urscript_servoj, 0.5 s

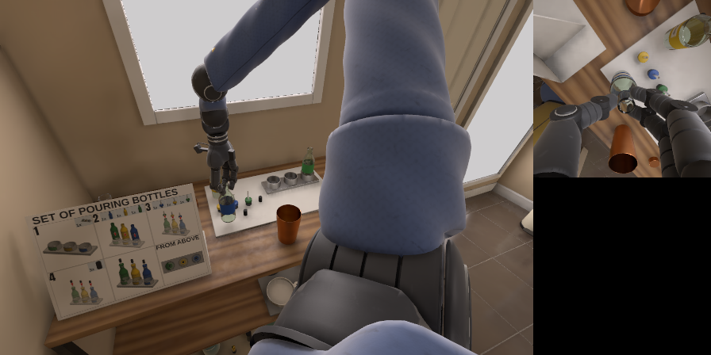R joints -21 134 -2 124 -44 19 -145, 566 -529 198, -1 0 -100, 25 -97 0, 15, tips 0 -17 177, 15 22 178, -15 19 178. Torso joints 752. Base. Head -57 36. Camera 103 -81 703, 44 -67 -59, -84 -54 0
servoj([-0.3607, 2.3444, -0.0393, 2.1571, -0.7762, 0.3382, -2.5314])
rq_move(230)
set_thumb([0.000, -0.017, 0.177])
set_index([0.015, 0.022, 0.178])
set_middle([-0.015, 0.019, 0.178])
set_torso([0.752])
set_base([0.000, 0.000, 0.0000])
set_head([-0.9947, 0.6297])

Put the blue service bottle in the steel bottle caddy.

servoj([-0.1707, 2.3155, -0.2133, 2.0837, -0.8462, 0.4395, -2.5821])
rq_move(255)
set_thumb([0.000, -0.008, 0.173])
set_index([0.015, 0.015, 0.175])
set_middle([-0.015, 0.012, 0.175])
set_base([0.000, 0.000, 0.0003])
set_head([-0.9919, 0.6288])
